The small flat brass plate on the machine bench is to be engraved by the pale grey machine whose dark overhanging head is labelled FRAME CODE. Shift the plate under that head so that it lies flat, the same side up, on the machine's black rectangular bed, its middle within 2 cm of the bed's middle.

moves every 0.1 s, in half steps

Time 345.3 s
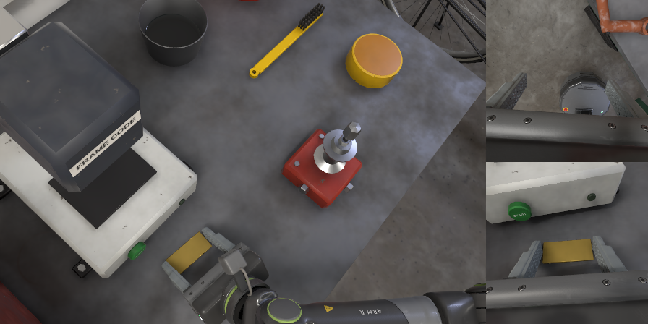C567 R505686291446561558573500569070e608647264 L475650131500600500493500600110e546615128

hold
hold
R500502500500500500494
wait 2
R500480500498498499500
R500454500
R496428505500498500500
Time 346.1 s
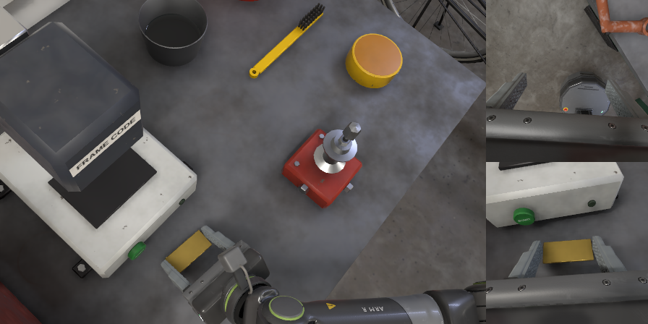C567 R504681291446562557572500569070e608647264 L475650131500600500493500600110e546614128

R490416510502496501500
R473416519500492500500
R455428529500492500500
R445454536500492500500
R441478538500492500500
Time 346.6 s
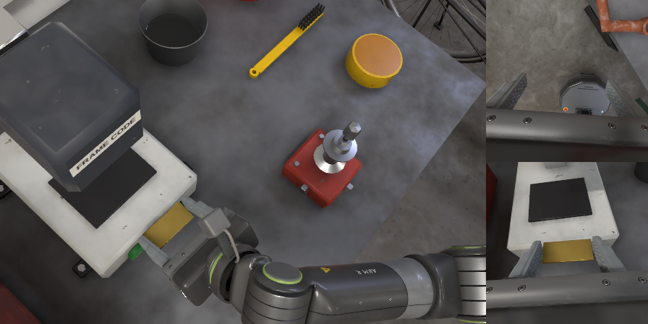C567 R495662297442562553568500574069e597645277 L475650131500600500493500600110e546615128

R453494532500494500500
R468498521499496502500
R485498509500496503500
hold
hold
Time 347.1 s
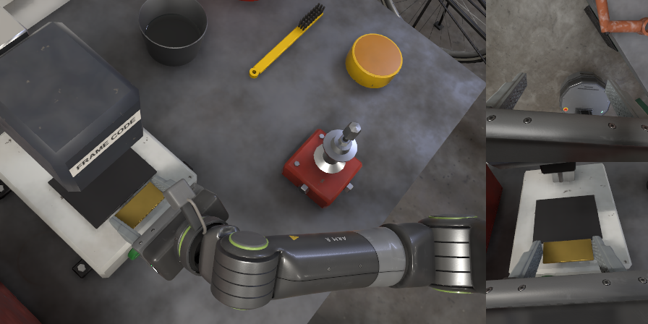C567 R486662302440562551565500576069e591642284 L475650131500600500493500600110e546615128

hold
hold
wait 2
R502496497
hold
hold
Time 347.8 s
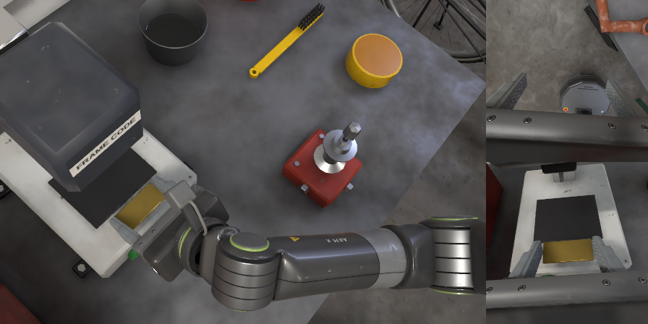C567 R486662302440561551565500576069e591642284 L475650131500600500493500600110e546615128

hold
R489500511
R473504525500502500500
R463506535
R457508540
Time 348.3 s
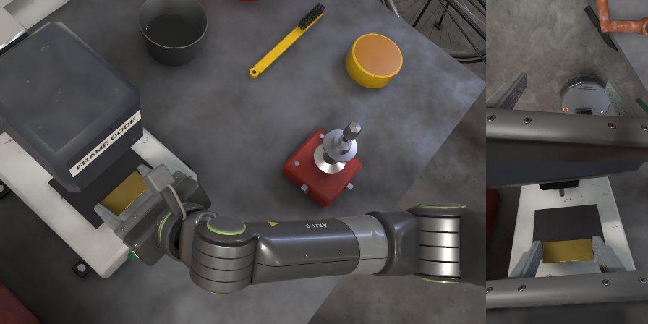C567 R479663308440562551565500576069e586640287 L475650131500600500493500600110e546615128

R462510536
R471508528500502500500
R480506520
R489506511
R498506503
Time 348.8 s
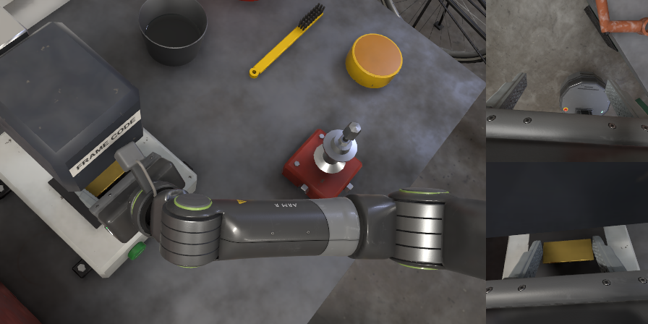C567 R472666314441562552566500575069e578636290 L475650131500600500493500600110e546615128

R501506498500500500521
hold
hold
hold
hold
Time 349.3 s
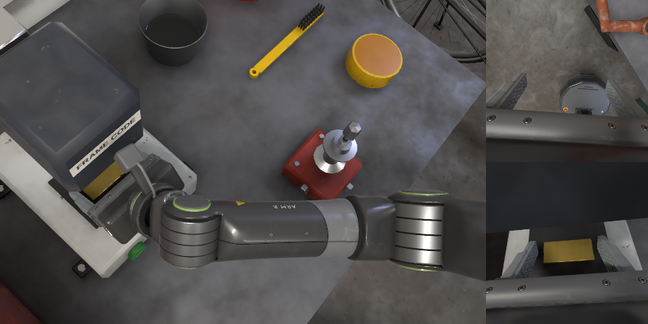C567 R472667314441562552566500575090e578636290 L475650131500600500493500600110e546615128

R503500500
hold
hold
R515490491500500500520
R527482478
R538472467
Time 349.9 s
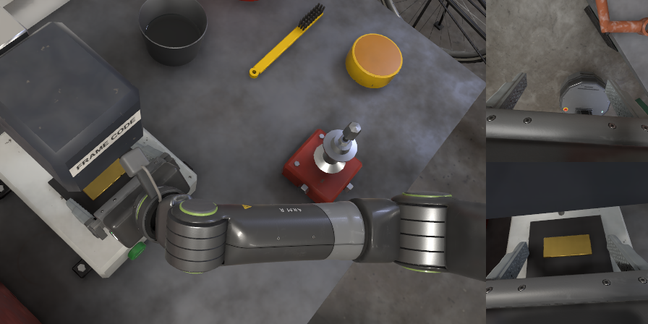C567 R475666312441562552566500575110e581638289 L475650131500600500493500600110e546615128

R549464457
R559462447
R566464440
R564470443
R555474452
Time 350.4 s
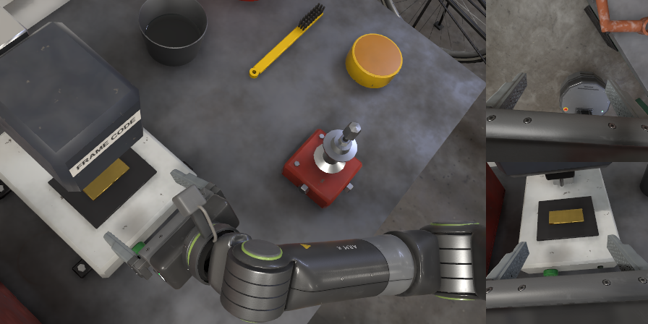C567 R491657298441562552566500575110e593643281 L475650131500600500493500600110e546615128

R542480462
R530486470
R517494485
hold
R503498500
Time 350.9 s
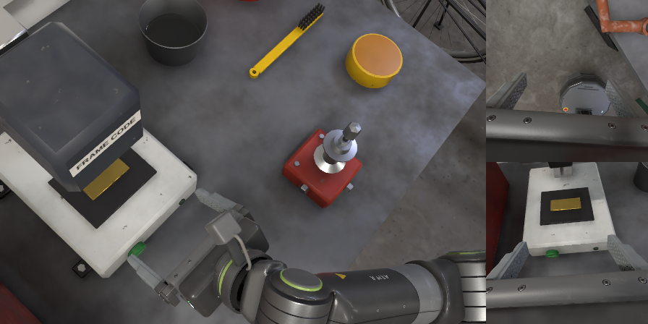C567 R498654292441562552566500575110e598645273 L475650131500600500493500600110e546615128

hold
hold
hold
hold
hold
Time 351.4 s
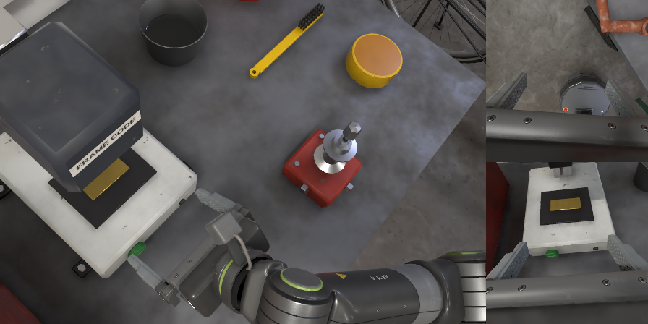C567 R498653292441562552566500575110e598645273 L475650131500600500493500600110e546615128

hold
hold
hold
hold
hold
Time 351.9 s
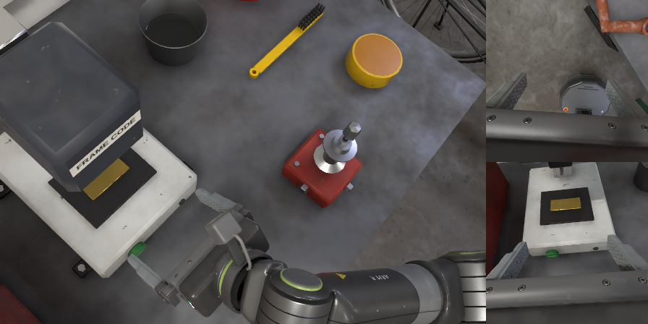C567 R498653292441562552566500575110e598645273 L475650131500600500493500600110e546615128

done
